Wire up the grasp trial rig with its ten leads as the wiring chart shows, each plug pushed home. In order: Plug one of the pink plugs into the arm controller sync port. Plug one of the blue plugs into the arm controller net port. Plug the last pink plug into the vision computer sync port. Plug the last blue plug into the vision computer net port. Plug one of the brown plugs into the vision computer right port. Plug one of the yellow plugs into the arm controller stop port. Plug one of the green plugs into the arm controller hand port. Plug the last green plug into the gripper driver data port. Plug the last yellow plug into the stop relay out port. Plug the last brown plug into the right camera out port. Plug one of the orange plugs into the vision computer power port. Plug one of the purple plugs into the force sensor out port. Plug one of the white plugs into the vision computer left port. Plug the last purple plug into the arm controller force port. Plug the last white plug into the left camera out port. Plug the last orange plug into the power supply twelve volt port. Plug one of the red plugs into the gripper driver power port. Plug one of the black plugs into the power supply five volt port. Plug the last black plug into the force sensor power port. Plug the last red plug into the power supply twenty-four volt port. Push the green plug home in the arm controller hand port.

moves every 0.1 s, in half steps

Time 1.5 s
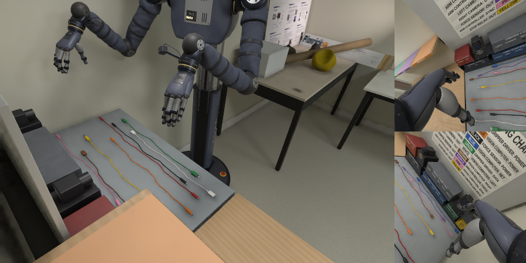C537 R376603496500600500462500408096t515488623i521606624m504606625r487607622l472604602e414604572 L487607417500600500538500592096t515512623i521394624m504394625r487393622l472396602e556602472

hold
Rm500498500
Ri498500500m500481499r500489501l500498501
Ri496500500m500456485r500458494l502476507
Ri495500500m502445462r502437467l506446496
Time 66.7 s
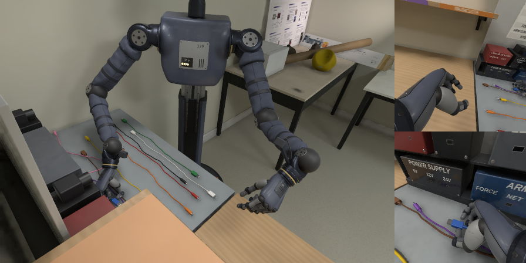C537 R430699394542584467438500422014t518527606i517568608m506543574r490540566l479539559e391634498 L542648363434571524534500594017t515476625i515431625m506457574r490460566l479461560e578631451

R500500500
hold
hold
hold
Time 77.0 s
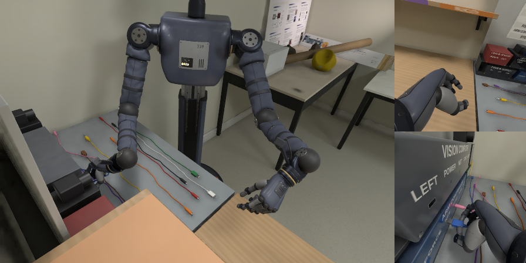C537 R406686405459585468431494572005t517533607i518559610m506545563r490543556l478542551e430648480 L542648363434571524534500594017t515476625i515431625m506457574r490460566l479461560e578631451

hold
R497500497
R495500496
R495500496
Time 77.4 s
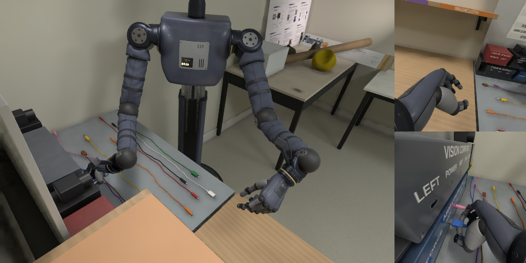C537 R405686404459585468431494572004t517533607i518559610m506545563r490543556l478542551e430648480 L542648363434571524534500594017t515476625i515431625m506457574r490460566l479461560e578631451

R495500496
hold
R495500495
R495500495
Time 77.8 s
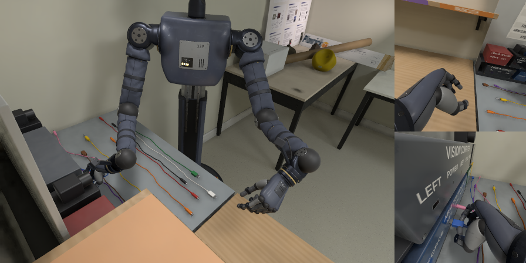C537 R405686404459585468431494572004t516533607i518559610m506545563r490543556l478542551e430647479 L542648363434571524534500594017t515476625i515431625m506457574r490460566l479461560e578631451

hold
R497500497
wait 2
Rt503510495i502488493r500500501l500500501
R495500496t503513493i503485491
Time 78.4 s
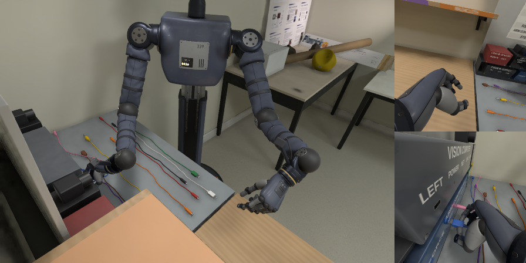C537 R405686404459585468431494572004t516533606i518559609m506545563r490543556l478542551e430647479 L542648363434571524534500594017t515476625i515431625m506457574r490460566l479461560e578631451

hold
R493500494r500501499
R493500494
R494500492
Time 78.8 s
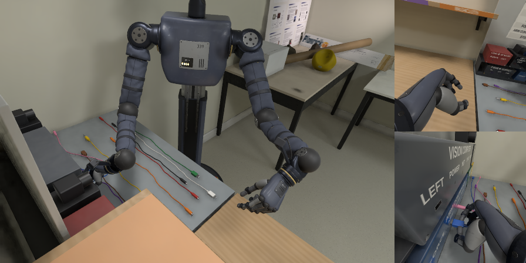C537 R404686403459585468431494572004t516533606i519559609m506545563r490543556l478542551e430647479 L542648363434571524534500594017t515476625i515431625m506457574r490460566l479461560e578631451

R494500492
R492500492
hold
R490500491
